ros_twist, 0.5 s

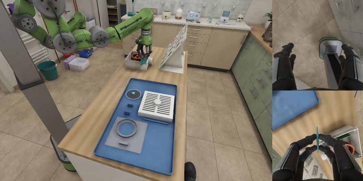R 547 -300 141, -1 0 -100, -17 99 0, 1, tips 19 -8 147, 18 9 147, -18 9 146, -18 -8 146. L 373 268 56, 0 0 -100, 0 -100 0, 126, tips 18 74 147, 18 -74 147, -18 -74 147, -18 74 147. Base. Camera -90 -942 581, 51 58 -64, 76 -65 1

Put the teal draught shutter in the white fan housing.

right_twist: {linear: {x: 0.181, y: 0.137, z: 0.026}, angular: {x: 0.00, y: 0.00, z: 0.62}}
right_gripper: {position: 0.000}
right_thumb: {thumb_x: 0.000, thumb_y: 0.000, thumb_z: 0.000}
right_index: {index_x: 0.000, index_y: 0.000, index_z: 0.000}
right_middle: {middle_x: 0.000, middle_y: 0.000, middle_z: 0.000}
right_ring: {ring_x: 0.000, ring_y: 0.000, ring_z: 0.000}
left_twist: {linear: {x: 0.000, y: 0.000, z: 0.000}, angular: {x: 0.00, y: 0.00, z: 0.00}}
left_gripper: {position: 0.126}
left_thumb: {thumb_x: 0.000, thumb_y: 0.000, thumb_z: 0.000}
left_index: {index_x: 0.000, index_y: 0.000, index_z: 0.000}
left_middle: {middle_x: 0.000, middle_y: 0.000, middle_z: 0.000}
left_ring: {ring_x: 0.000, ring_y: 0.000, ring_z: 0.000}
cmd_vel: {linear: {x: 0.000, y: 0.000}, angular: {z: 0.000}}
